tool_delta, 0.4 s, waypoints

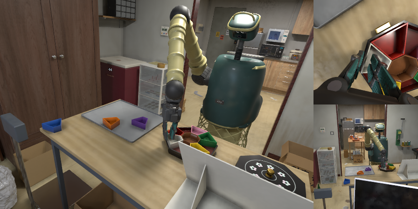R 103 488 756, 0 100 0, 98 0 18, 22. Camera 565, 4 40 91, 100 -9 0

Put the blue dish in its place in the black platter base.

R536468474500500509500
